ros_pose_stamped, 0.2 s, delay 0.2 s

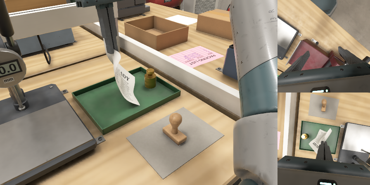R 388 -649 181, -10 10 -99, 69 72 0, 2. L 678 -80 245, 0 0 -100, 0 100 0, 128. Camera 213 -121 409, 16 -81 -57, -99 -17 -3
right_pose: {position: {x: 0.3881, y: -0.6485, z: 0.1808}, orientation: {x: -0.373, y: -0.925, z: -0.028, w: 0.066}}
right_gripper: {position: 0.0017}
left_pose: {position: {x: 0.6778, y: -0.0799, z: 0.2448}, orientation: {x: 0.001, y: -1.000, z: -0.001, w: 0.001}}
left_gripper: {position: 0.1280}

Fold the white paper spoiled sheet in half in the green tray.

right_pose: {position: {x: 0.4198, y: -0.6165, z: 0.1208}, orientation: {x: -0.373, y: -0.925, z: -0.027, w: 0.066}}
right_gripper: {position: 0.0051}
left_pose: {position: {x: 0.6778, y: -0.0796, z: 0.2448}, orientation: {x: 0.000, y: -1.000, z: -0.001, w: 0.002}}
